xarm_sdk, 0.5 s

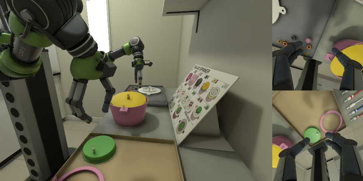R 552 -322 191, 0 -1 -100, -39 -92 1, 41, tips 0 -30 146, 12 29 147, -12 29 147. L 555 158 154, -1 6 -100, 36 -93 -6, 78, tips 0 48 146, 12 -48 146, -12 -47 146. Base. Camera 727 -580 336, -24 93 -29, 97 25 -1
right.set_servo_cartesian([552.3, -322.3, 190.9, 179.6, 0.0, -22.8])
right.set_gripper_position(278)
right.move_thumb(0.0, -29.7, 145.5)
right.move_index(11.5, 28.7, 146.5)
right.move_middle(-11.5, 28.7, 146.5)
left.set_servo_cartesian([554.8, 157.6, 154.0, -176.4, -0.8, 21.0])
left.set_gripper_position(527)
left.move_thumb(0.0, 47.8, 145.6)
left.move_index(11.5, -47.8, 146.5)
left.move_middle(-11.5, -47.2, 146.2)
base.move(0.0, 0.0, 0.0)

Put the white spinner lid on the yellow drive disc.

right.set_servo_cartesian([552.3, -322.0, 190.9, 179.6, 0.0, -22.9])
right.set_gripper_position(170)
right.move_thumb(0.0, -22.6, 144.2)
right.move_index(11.5, 23.0, 145.8)
right.move_middle(-11.5, 23.0, 145.8)
left.set_servo_cartesian([562.9, 301.2, 122.3, -178.0, -0.4, 17.9])
left.set_gripper_position(528)
left.move_thumb(0.0, 47.9, 145.5)
left.move_index(11.5, -47.3, 146.5)
left.move_middle(-11.5, -47.6, 146.4)
base.move(0.1, -0.1, 0.0)
